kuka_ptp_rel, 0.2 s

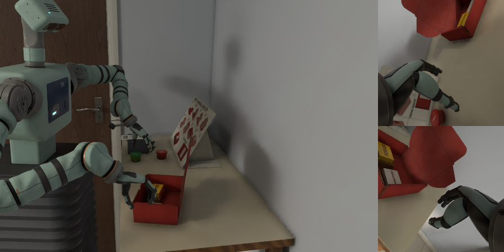R joints 2 57 -10 131 57 -70 41, 406 -283 138, 20 -1 -98, 92 35 19, 40, tips 12 13 104, 18 66 105, 3 65 105. L joints 54 82 -84 143 37 -71 88, 340 238 111, 10 18 -98, -90 44 -1, 81, tips 12 9 104, 18 -83 106, 3 -87 105. Torso joints 331. Base. Camera 529 -1098 610, 1 96 -28, 100 0 3

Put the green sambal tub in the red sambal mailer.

R: PTP_REL {A1 0.06, A2 -0.02, A3 -0.04, A4 -0.07, A5 0.01, A6 0.01, A7 -0.03}
R: GRIP(39.9)
L: PTP_REL {A1 -4.53, A2 13.20, A3 -0.83, A4 -0.38, A5 -9.21, A6 19.59, A7 -10.01}
